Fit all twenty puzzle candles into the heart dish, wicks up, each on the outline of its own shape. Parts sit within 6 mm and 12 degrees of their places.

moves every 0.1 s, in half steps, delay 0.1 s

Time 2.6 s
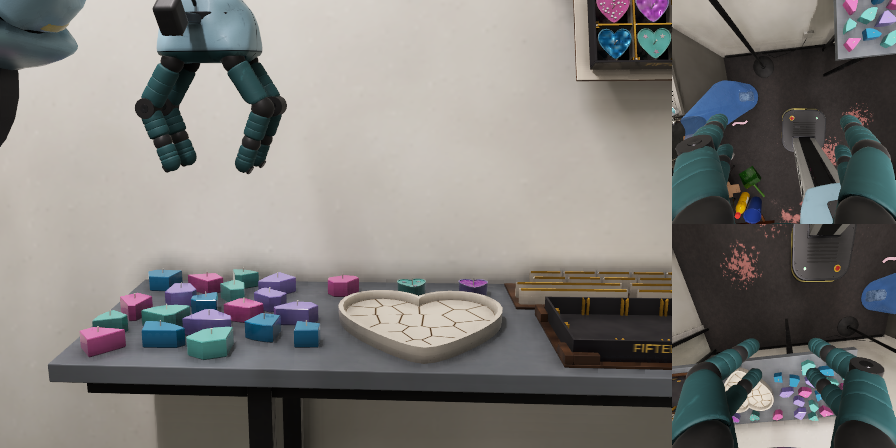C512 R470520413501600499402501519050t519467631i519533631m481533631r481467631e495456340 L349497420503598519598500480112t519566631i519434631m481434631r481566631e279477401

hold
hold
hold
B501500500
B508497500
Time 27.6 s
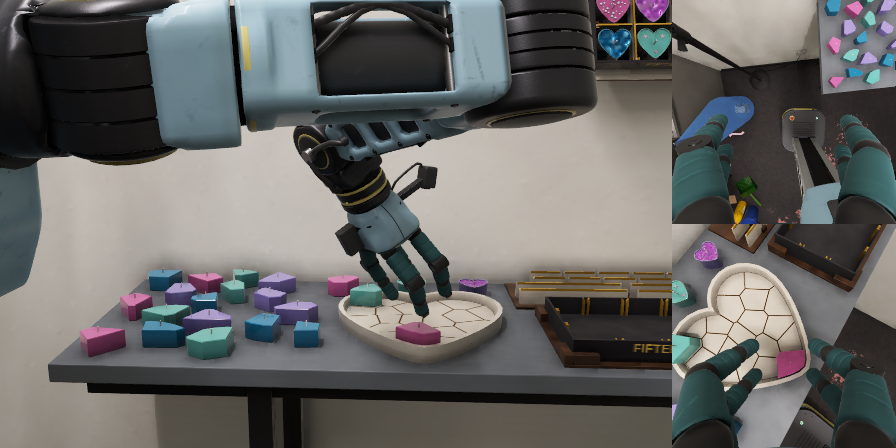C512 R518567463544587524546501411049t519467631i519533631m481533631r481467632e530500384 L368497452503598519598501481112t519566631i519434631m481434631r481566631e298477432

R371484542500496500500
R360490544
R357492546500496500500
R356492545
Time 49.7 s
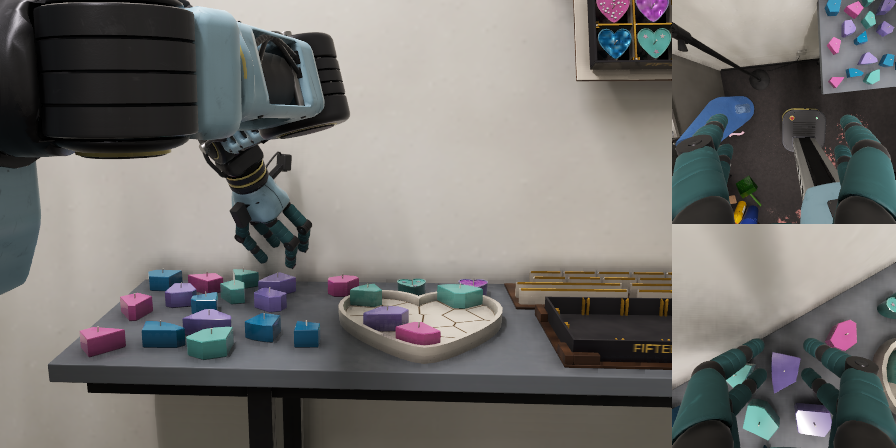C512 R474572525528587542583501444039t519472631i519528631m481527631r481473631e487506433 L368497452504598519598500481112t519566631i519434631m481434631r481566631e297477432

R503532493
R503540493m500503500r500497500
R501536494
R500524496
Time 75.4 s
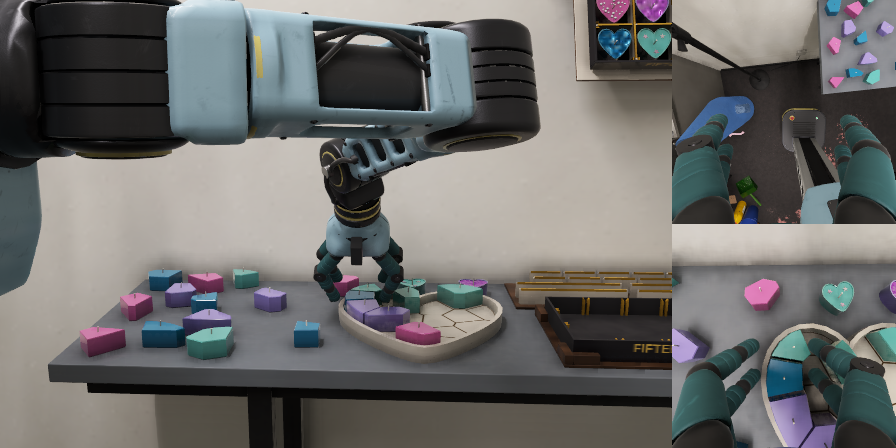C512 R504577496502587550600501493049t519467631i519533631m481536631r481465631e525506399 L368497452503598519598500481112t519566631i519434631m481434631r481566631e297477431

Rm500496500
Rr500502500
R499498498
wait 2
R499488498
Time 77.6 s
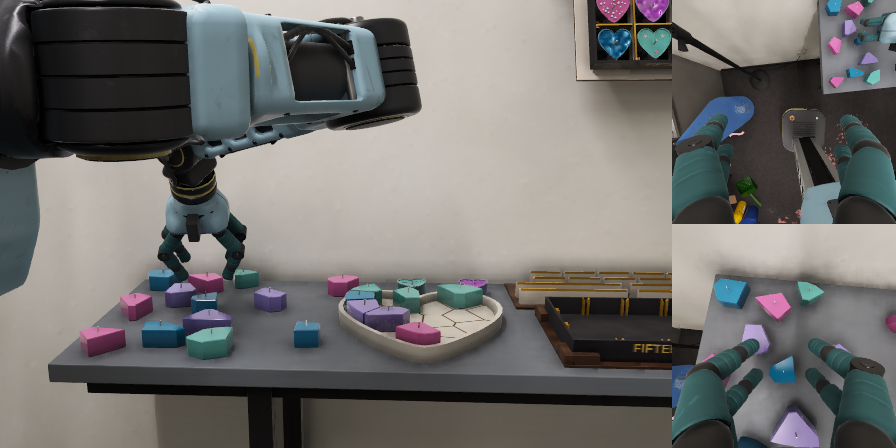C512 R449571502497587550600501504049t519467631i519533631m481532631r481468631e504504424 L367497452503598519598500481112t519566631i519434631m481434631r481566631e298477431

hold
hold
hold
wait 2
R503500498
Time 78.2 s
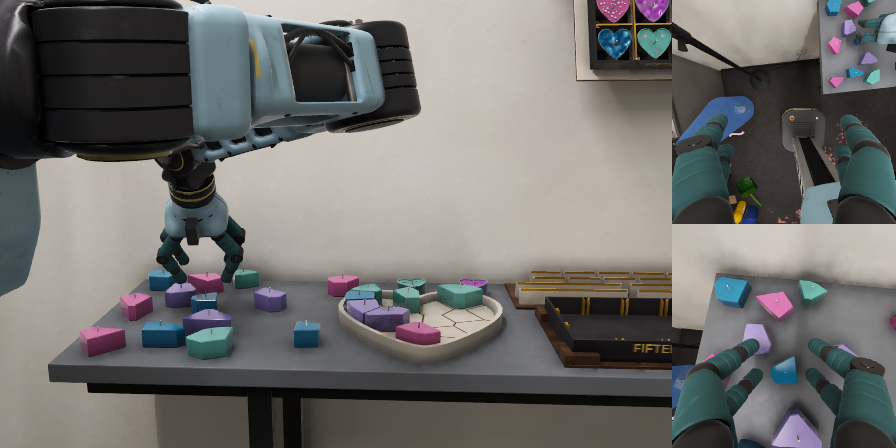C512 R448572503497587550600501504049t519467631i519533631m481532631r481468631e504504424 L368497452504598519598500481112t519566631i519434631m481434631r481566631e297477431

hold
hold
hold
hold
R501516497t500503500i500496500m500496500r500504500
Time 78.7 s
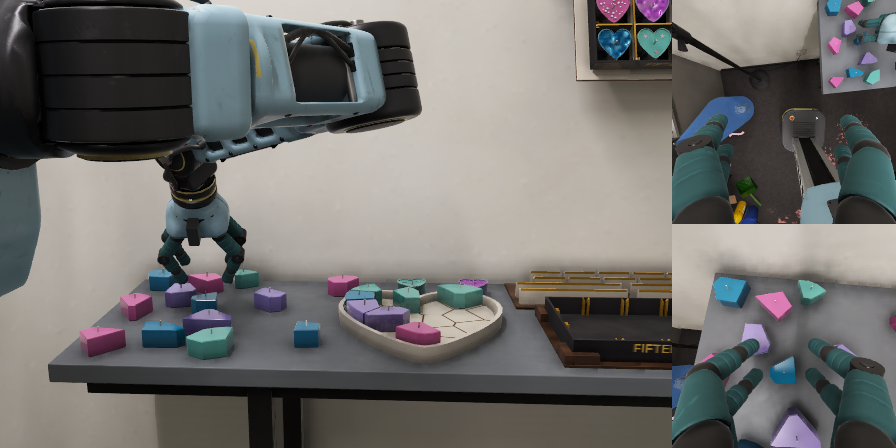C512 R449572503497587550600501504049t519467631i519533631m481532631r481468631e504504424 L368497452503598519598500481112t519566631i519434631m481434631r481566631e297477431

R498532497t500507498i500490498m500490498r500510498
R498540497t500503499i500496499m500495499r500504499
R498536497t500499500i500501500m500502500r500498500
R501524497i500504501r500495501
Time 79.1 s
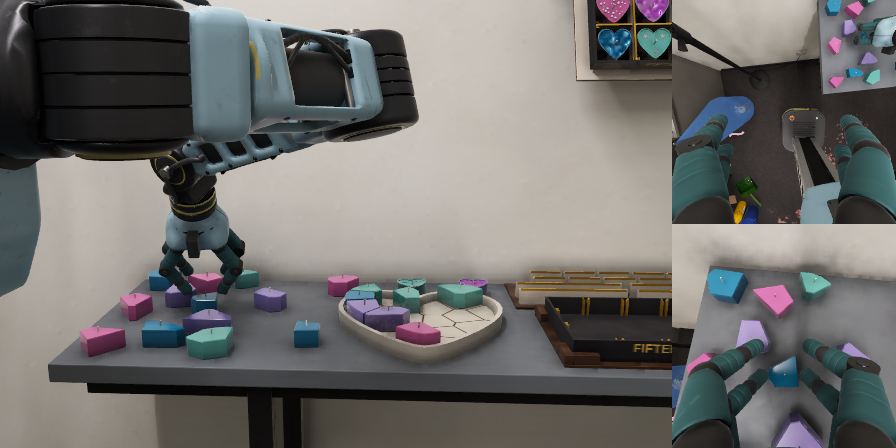C512 R449576502497587550600501504038t519472630i519527630m481525630r481474630e503506425 L368497452503598519598500481112t519566631i519434631m481434631r481566631e297477431

hold
hold
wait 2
Rm500493500r500508500
hold
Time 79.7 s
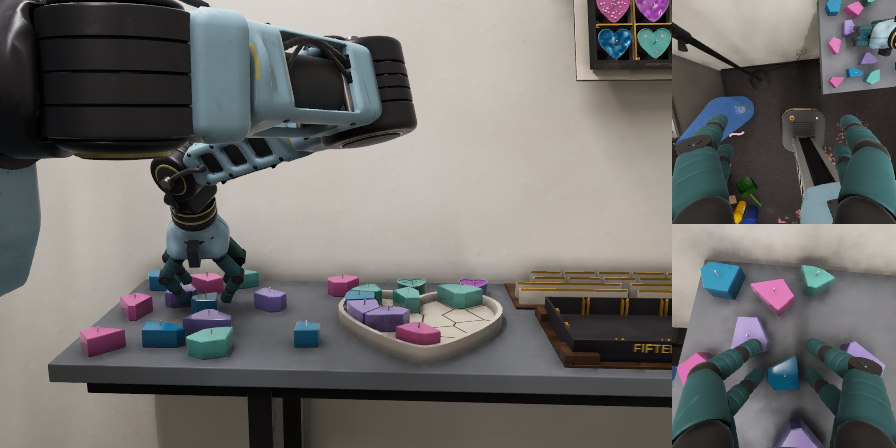C512 R449579502497587550600501504045t519469631i519530631m481530631r481470631e503508425 L368497452503598519598500481112t519566631i519434631m481434631r481566631e297477431

hold
Rm500497500
Rm500495500r500504500
Rm500492500r500506499
Rm500490500r500508499
Rm500489499r500509498
Rm500489497r500511497
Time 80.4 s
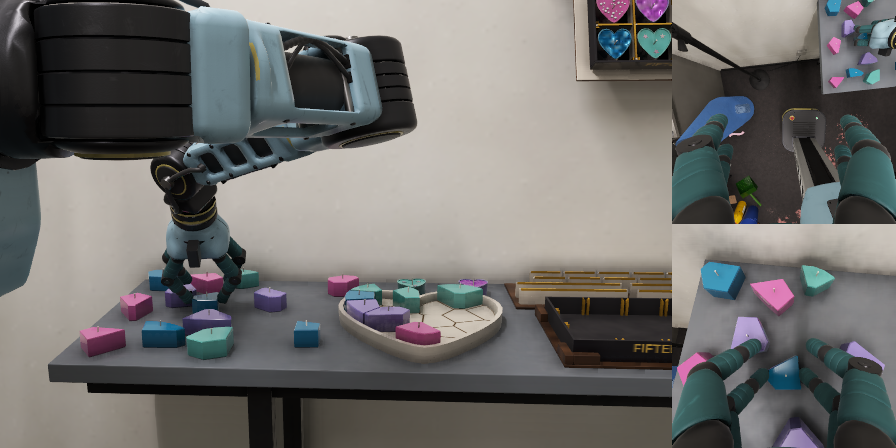C512 R449579502497587550600501504045t519469631i519530631m481524632r481476632e503508425 L368497452503598519598500481112t519566631i519434631m481434631r481566631e297477431

Rr500513497
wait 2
R501488497
R501474497
R501454497
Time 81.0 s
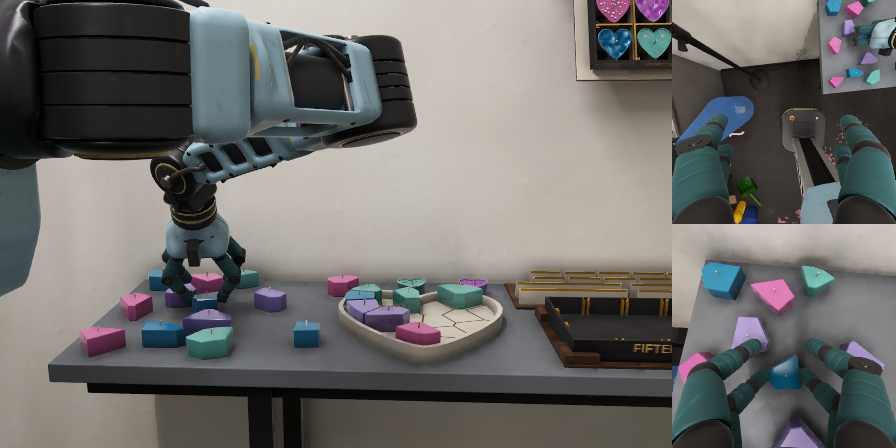C512 R449578502497587550600501504045t519469631i519530631m481524632r481476632e503508425 L368497452503598519598500481112t519566631i519434631m481434631r481566631e297477431

R502442496500504500500
R521442496500516500500
R545450496500532500500
R571464493500550500500
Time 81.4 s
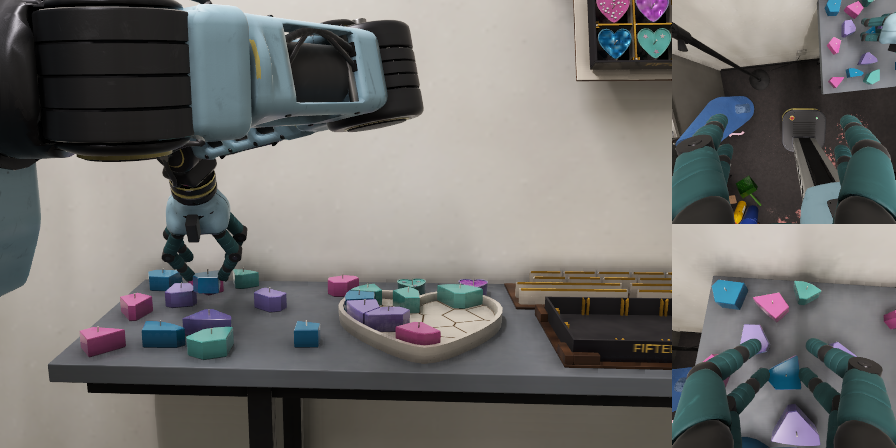C512 R450570502499586550600501499045t519469631i519530631m481524632r481476632e504504424 L368497452504598519598500481112t519566631i519434631m481434631r481566631e297477431

R592476490499564498500
R609484486499576498500
R617490484499582498500
R620494482500584500500e509494492
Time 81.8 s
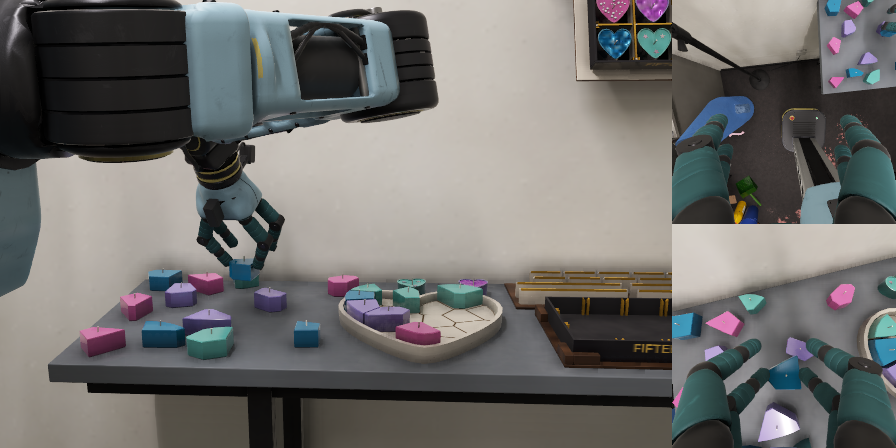C512 R466566501518587547593501463045t519469631i519530631m481524632r481476632e507502421 L368497452504598519598500481112t519566631i519434631m481434631r481566631e297477431

R619496480499586498500
R618496478501586497500
R617498477501586497500
R617500477499586498500
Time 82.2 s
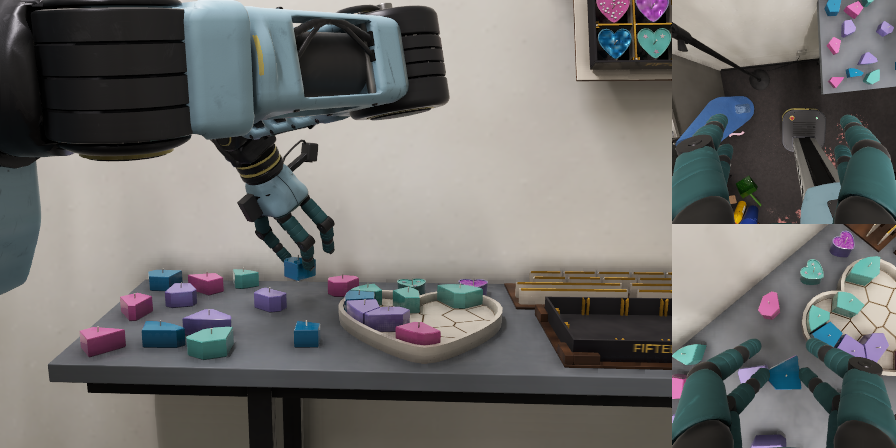C512 R486565498538587533564501423045t519469631i519530631m481524632r481476632e510501419 L368497452503598519598500481112t519566631i519434631m481434631r481566631e297477431

R618502478499586498500
R617504479499582498500
R609506479499578498500
R587510481501562497500
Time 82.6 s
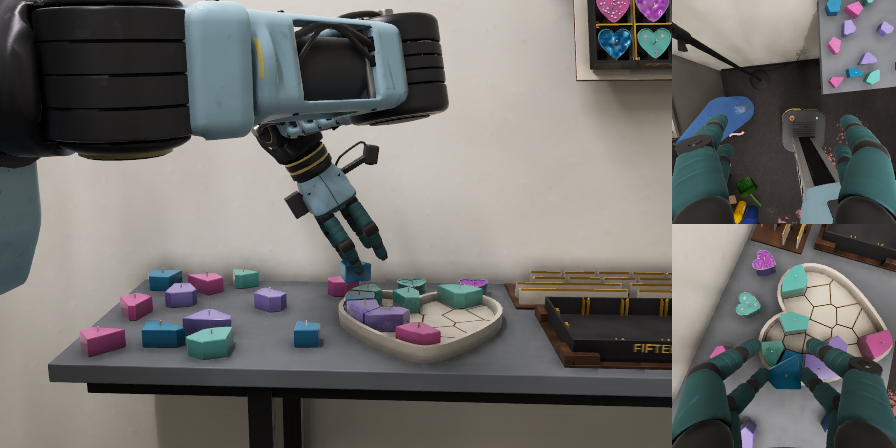C512 R507565495548587511520501402045t519469631i519530631m481524632r481476632e510503419 L368497452503598519598500481112t519566631i519434631m481434631r481566631e297477431

R562514485501546497500
R534512491501526497500
R515506493
R504502495500504500500
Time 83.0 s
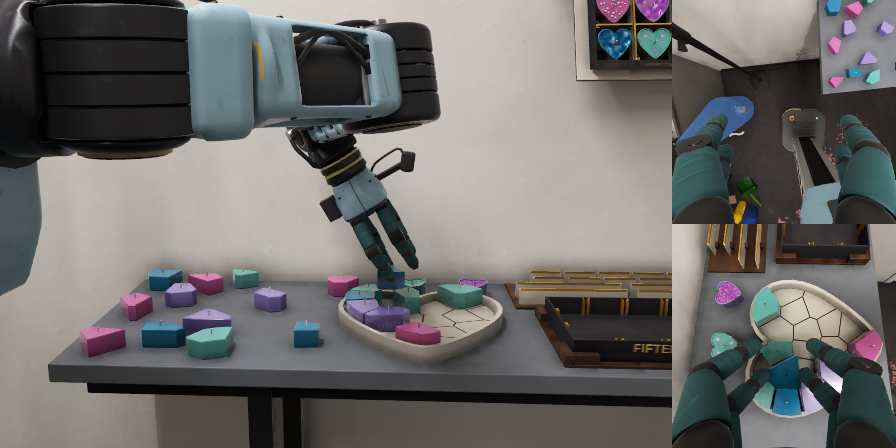C512 R517567493550587498495501400045t519469631i519530631m481524632r481476632e508505421 L368497452503598519598500481112t519566631i519434631m481434631r481566631e297477431

hold
hold
hold
R499508498
R499516498
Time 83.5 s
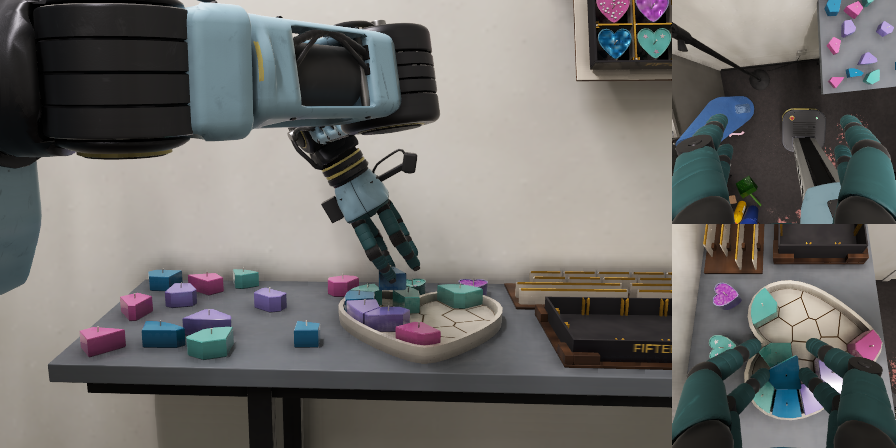C512 R517568493550587497494501400045t519469631i519530631m481524632r481476632e508505421 L368497452503598519598500481112t519566631i519434631m481434631r481566631e297477431

R499520498
R499518498
R499516498
R498514497
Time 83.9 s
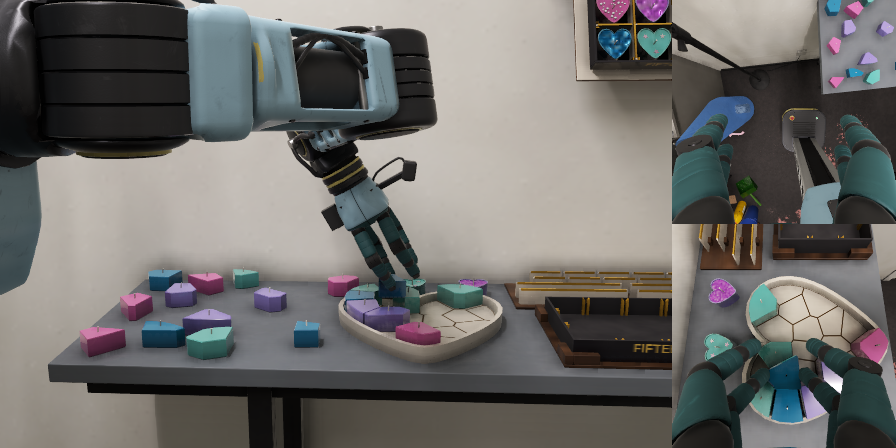C512 R517571493550587497494501400045t519469631i519530631m481524632r481476632e507506421 L368497452503598519598500481112t519566631i519434631m481434631r481566631e297477431

R498518497
R499520498
R498518501
R497512502
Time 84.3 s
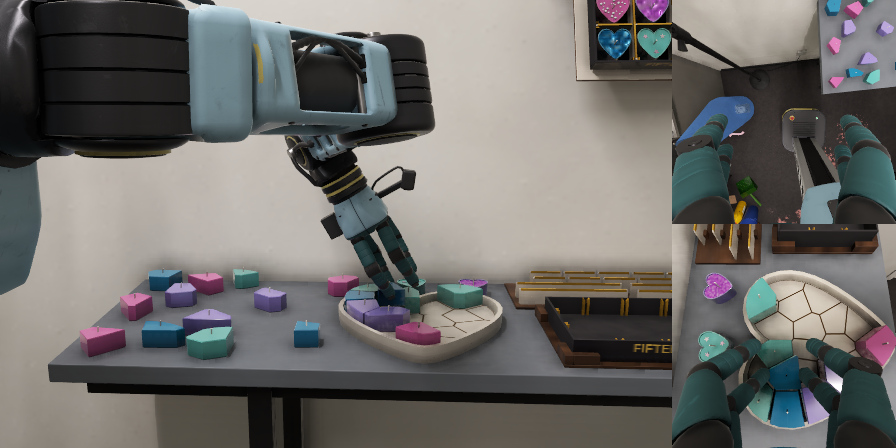C512 R517574493550587497494501400045t519469631i519530631m481524632r481476632e507508422 L368497452503598519598500481112t519566631i519434631m481434631r481566631e297477431

hold
R497502499
hold
hold
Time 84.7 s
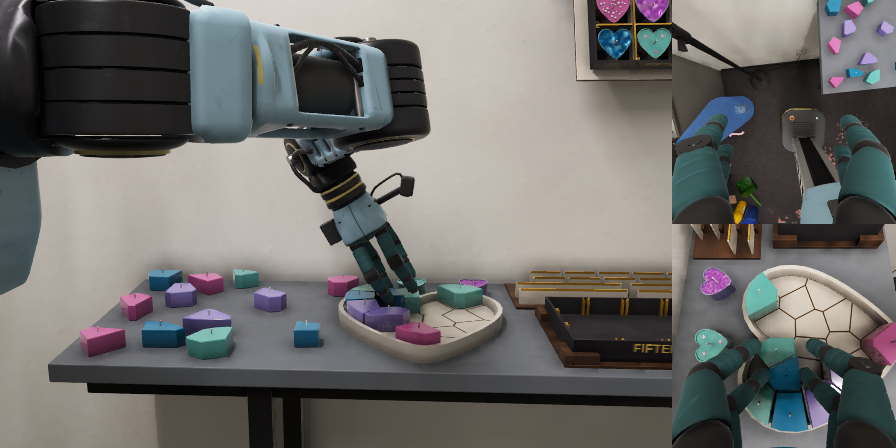C512 R516576494550587497494501400045t519469631i519530631m481524632r481476632e506508422 L368497452503598519598500481112t519566631i519434631m481434631r481566631e297477431

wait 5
Rm500508500r500490500
Rm500512500r500488500
R498498497m500512500
Rm500505499r500495499
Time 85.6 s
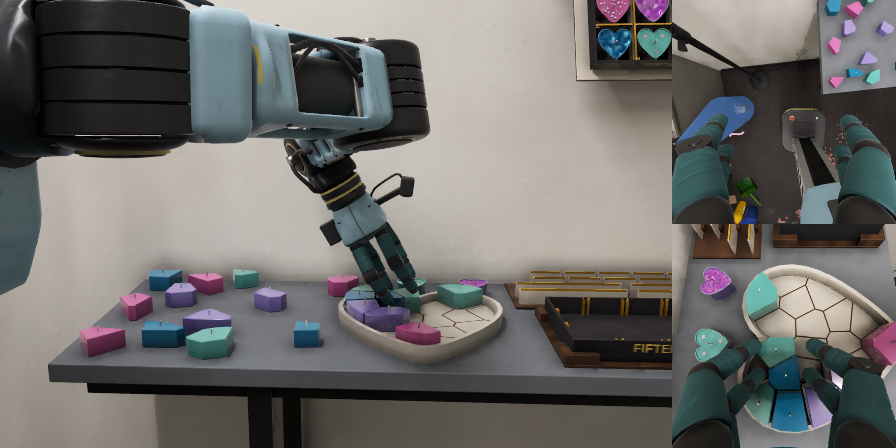C512 R516576494550587497494501400045t519469631i519530631m481531632r481469632e506509422 L368497452503598519598500481112t519566631i519434631m481434631r481566631e297477431

Rm500498499r500501499
Rm500495499r500504499
Rr500504500
hold
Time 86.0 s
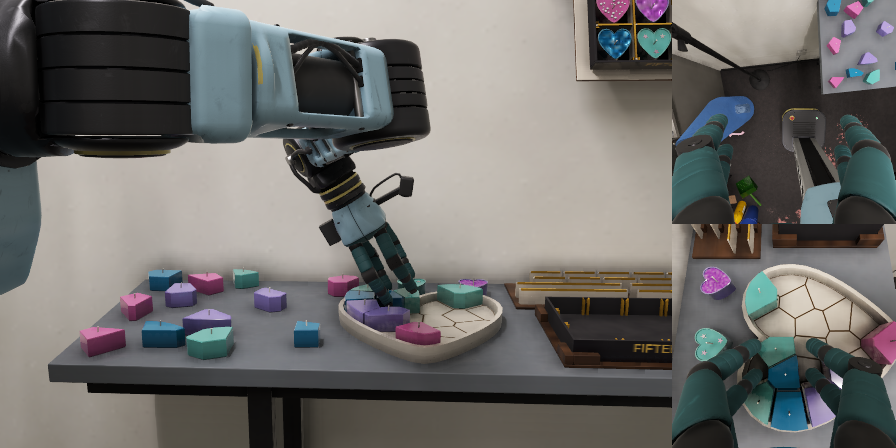C512 R516576494550587497494501400045t519469631i519530631m481531631r481468631e506508422 L368497452503598519598500481112t519566631i519434631m481434631r481566631e297477431

hold
R501488497
R501476497
R501462497
R495454496
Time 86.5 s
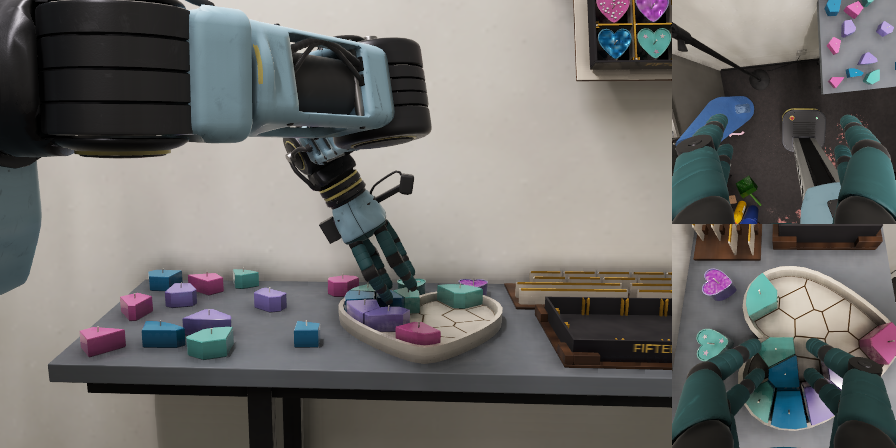C512 R516575494550587497494501400045t519469631i519530631m481530631r481470631e506508422 L368497452503598519598500481112t519566631i519434631m481434631r481566631e297477431

R470456490500494500500
R439462481500486500500
R402472474500476500500
R376480466500468500500
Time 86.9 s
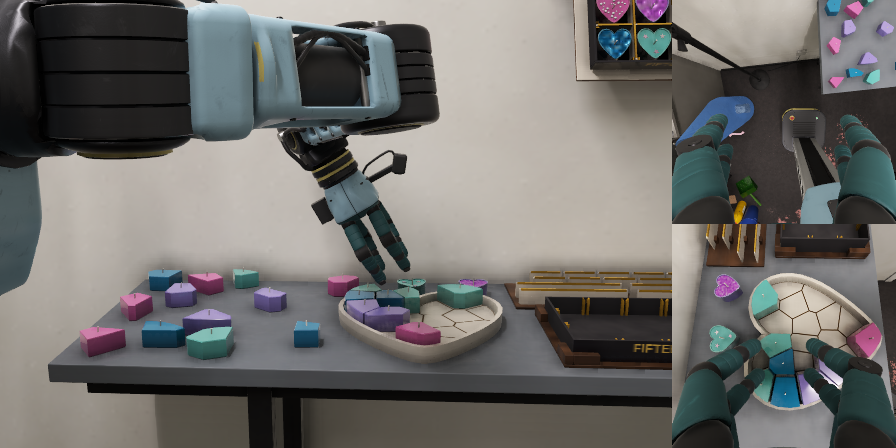C512 R514568493550587499496501400045t519469631i519530631m481530631r481470631e508505421 L368497452503598519598500481112t519566631i519434631m481434631r481566631e297477431

R355486460500462500500e494486509
R344490458498460501500e481490519
R338494455498458501500e468492524
R335496454498458501500e459494532
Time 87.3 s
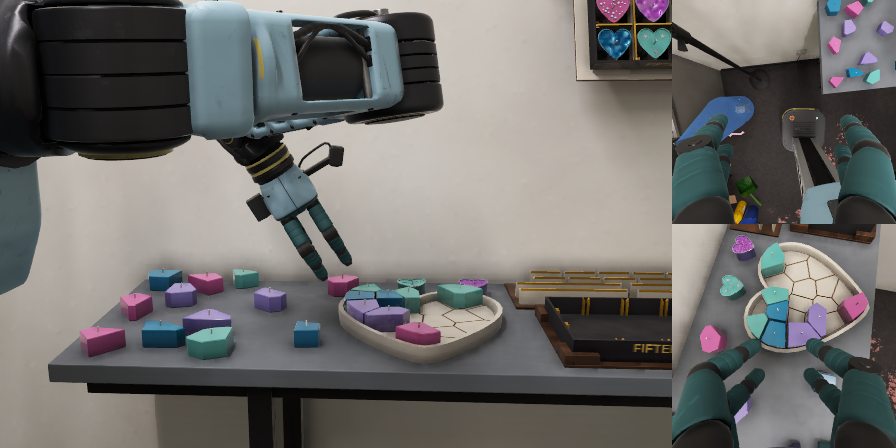C512 R489564487550586510518502402045t519469631i519530631m481530631r481470631e508502421 L368497452503598519598500481112t519566631i519434631m481434631r481566631e297477431

R334498452498458501500
R333498451498458501500
R333504451498458501500
R334512452498458501500
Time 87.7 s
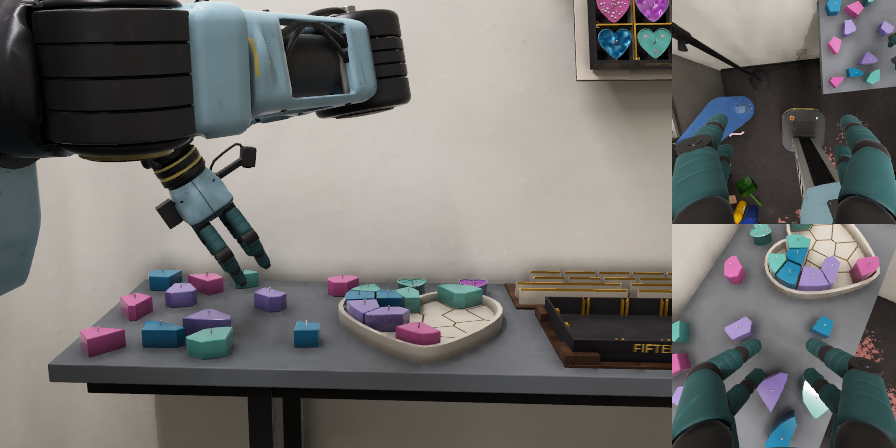C512 R462564479546586522541501409045t519469631i519530631m481530631r481470631e500501427 L368497452503598519598500481112t519566631i519434631m481434631r481566631e297477431

R339518454498460501500
R349522457499462503500
R379534464499468503500
R415546473499476503500
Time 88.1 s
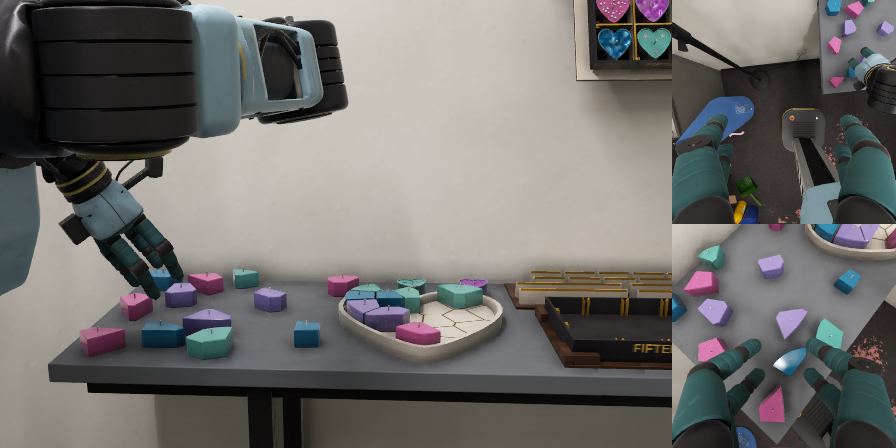C512 R434566472540586532561501421045t519469631i519530631m481530631r481470631e485503434 L368497452503598519598500481112t519566631i519434631m481434631r481566631e298477431

R453538482
hold
hold
hold
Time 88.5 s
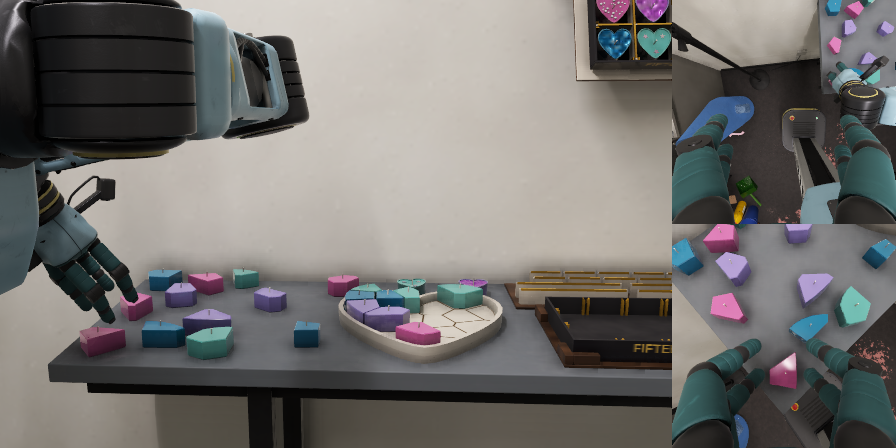C512 R423572468536586535569501428045t519469631i519530631m481530631r481470631e477507436 L367497452504598519598500481112t519566631i519434631m481434631r481566631e298477431

R499500498
hold
hold
R499516498i500501500m500501500r500498500
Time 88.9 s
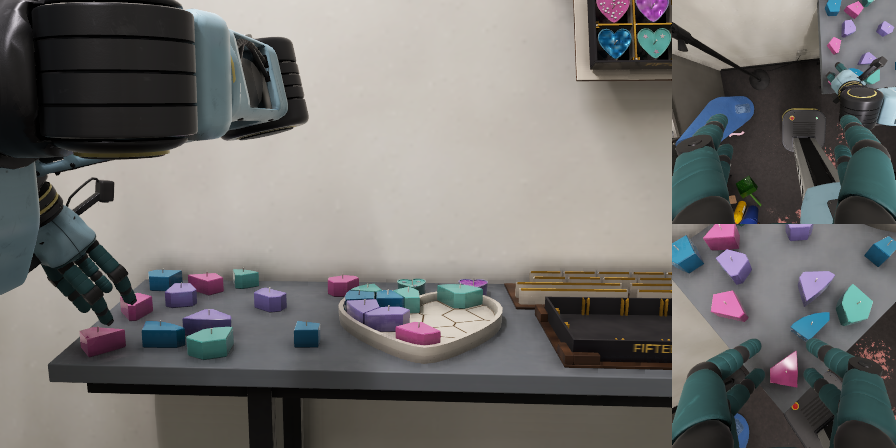C512 R423573468535587535569501428045t519469631i519530631m481530631r481470631e477507436 L367497452504598519598500480112t519566631i519434631m481434631r481566631e297477431

R499532498
R499540498
R501536497m500501500
R501522497
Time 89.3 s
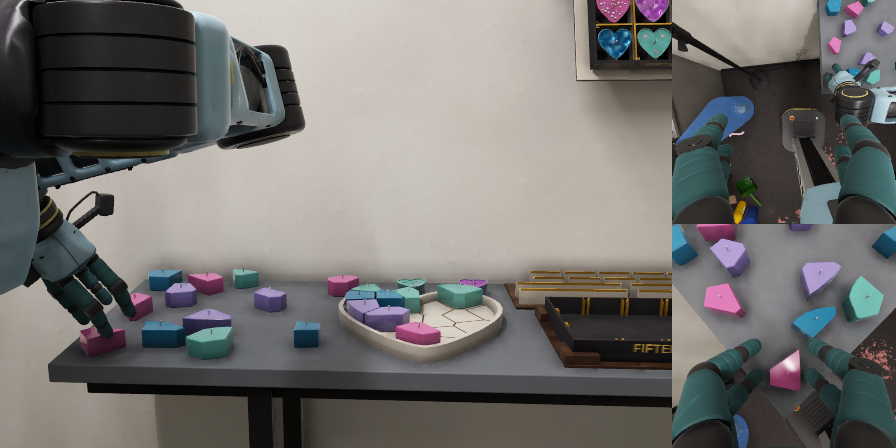C512 R422578468536587535569501428046t519469631i519531631m481531631r481469631e476509436 L368497452504598519598500481112t519566631i519434631m481434631r481566631e297477431

hold
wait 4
R503500498
hold
hold
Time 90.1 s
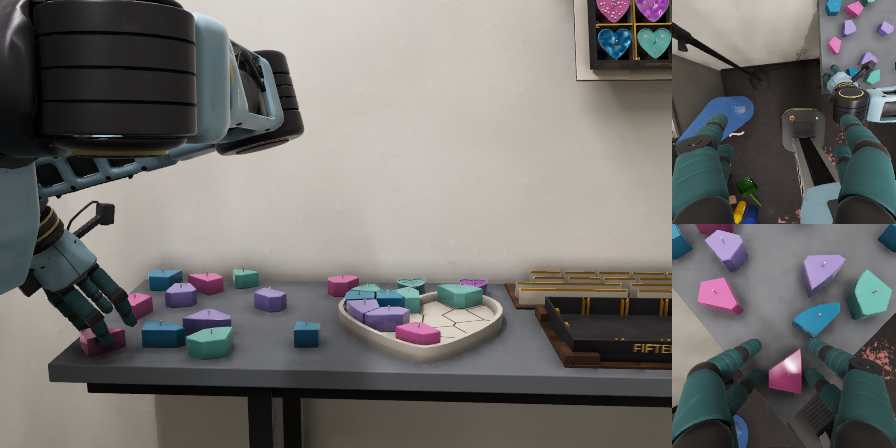C512 R422580468535587535569501428046t519469631i519531631m481531631r481469631e476511436 L368497452504598519598500481112t519566631i519434631m481434631r481566631e297477431

hold
Rm500493500r500507500
hold
hold
hold
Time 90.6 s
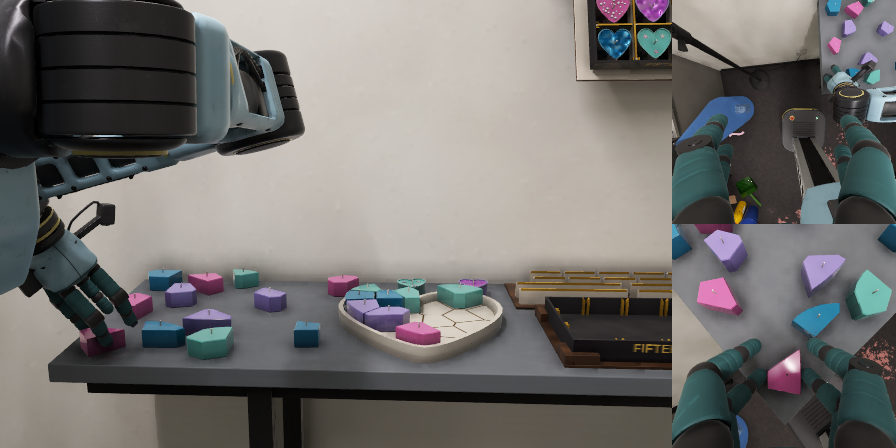C512 R422580468535587535569501428046t519469631i519531631m481526631r481474631e476511436 L368497452504598519598500481112t519566631i519434631m481434631r481566631e297477431

Rm500497500r500504500
Rm500496499r500505499
Rm500494499r500507499
Rm500493499r500508498
Rm500492499r500509498
Rm500491499r500509498
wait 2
R502486499
R502472499
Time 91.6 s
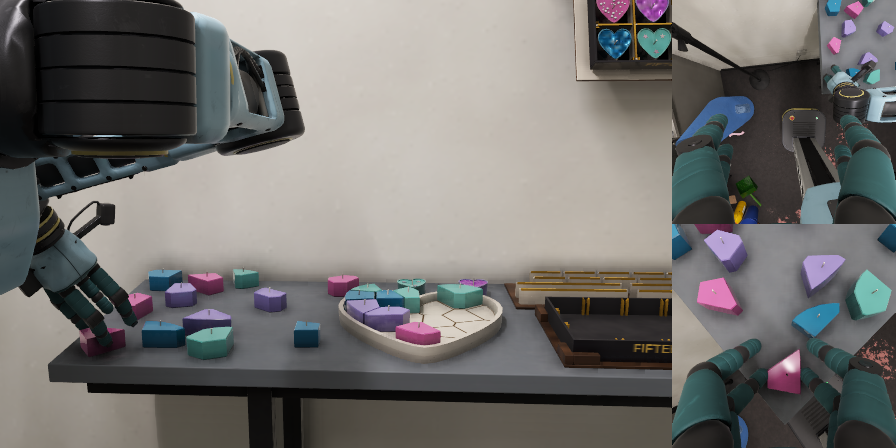C512 R422580468535587535569501428046t519469631i519531631m481525632r481475631e476511436 L368497452504598519598500481112t519566631i519434631m481434631r481566631e297477431

R502454499
R505442497
R530442495
R562452497
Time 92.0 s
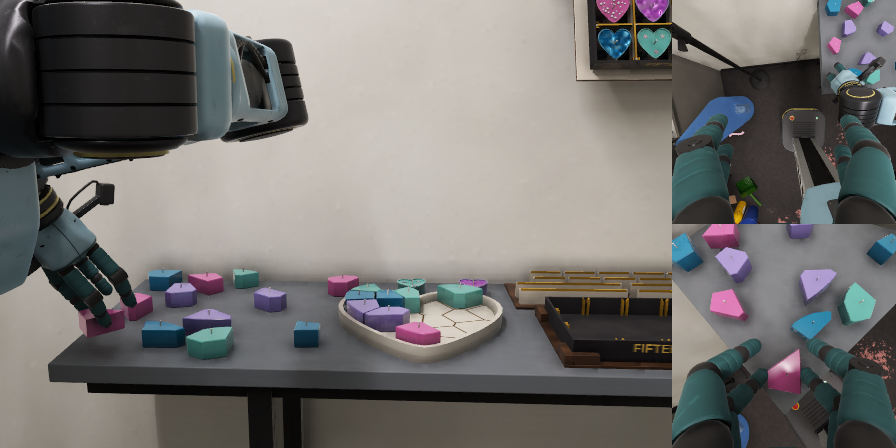C512 R423572468535587535569501428046t519469631i519531631m481525632r481475631e477507436 L367497452504598519598500481112t519566631i519434631m481434631r481566631e297477431

R602466498500502500500
R630478497
R651486496499504498500
R659490495
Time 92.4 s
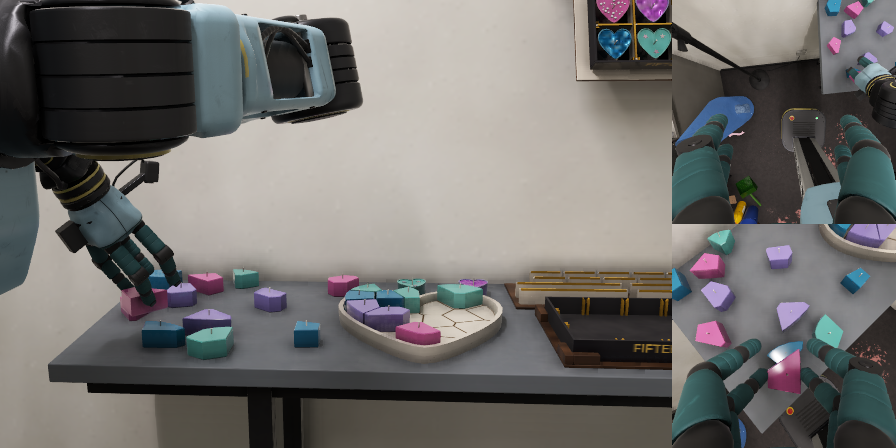C512 R436567468535587535569502428046t519469631i519531631m481525632r481475631e491503432 L367497452504598519598500480112t519566631i519434631m481434631r481566631e297477431

R661492494
R663494493
R662496491
R662498491500504500500
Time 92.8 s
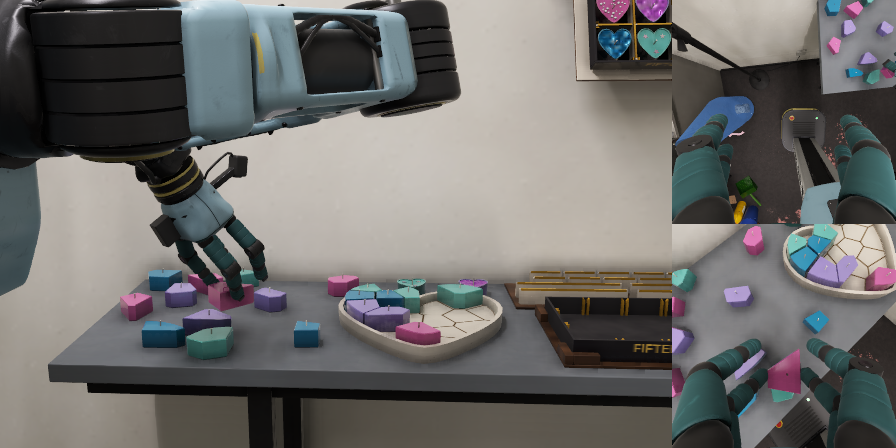C512 R467565468536587535568501427046t519469631i519531631m481525632r481475631e512500417 L368497452504598519598500480112t519566631i519434631m481434631r481566631e297477431

R663502493e569496387
R667504496
R667504496501502497500
R663504493501502497500
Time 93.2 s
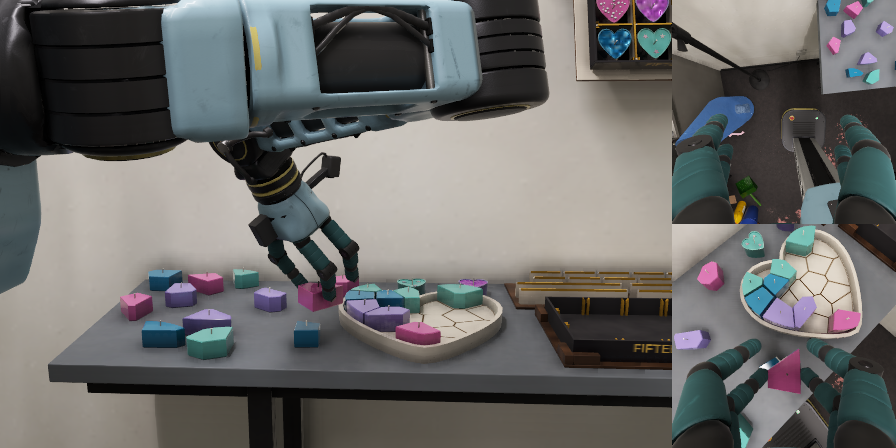C512 R491566468536587534567501426046t519469631i519531631m481525632r481475631e525500397 L368497452504598519598500480112t519566631i519434631m481434631r481566631e297477431

R657504492
R648506493
R621510493502502499500
R587512493
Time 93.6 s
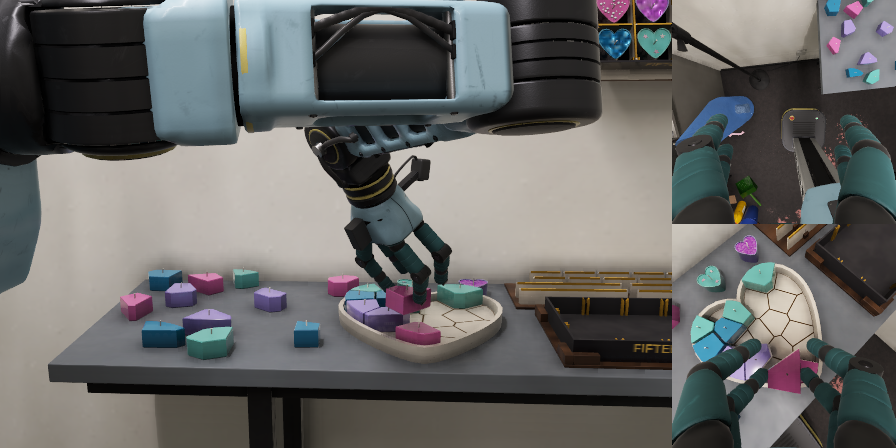C512 R519567467536587534567501426046t519469631i519531631m481525632r481475631e530502382 L368497452504598519598500480112t519566631i519434631m481434631r481566631e297476431

R548508494
R521502496
hold
hold
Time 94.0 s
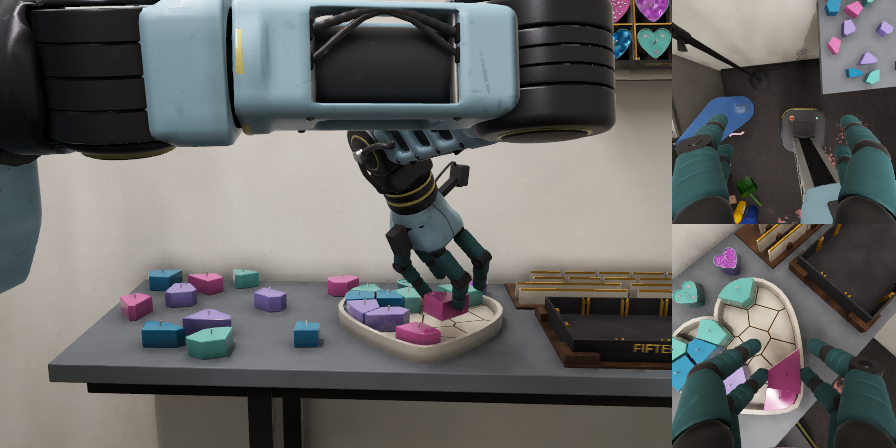C512 R530569467537587534566501425046t519469631i519531631m481525632r481475631e531502377 L368497452503598519598500481112t519566631i519434631m481434631r481566631e297476431

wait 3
R496500500
R494498499
R494498499
hold
